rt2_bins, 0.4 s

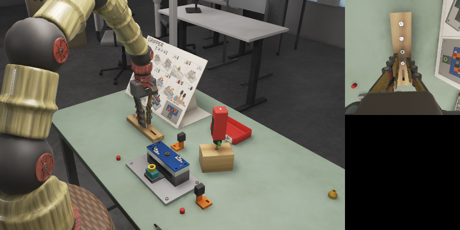R 603 311 50, 0 -1 -100, 99 -15 0, 18. Camera -100 -562 735, 60 61 -51, 71 -70 0

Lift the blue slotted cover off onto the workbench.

0 128 128 128 128 128 128 217
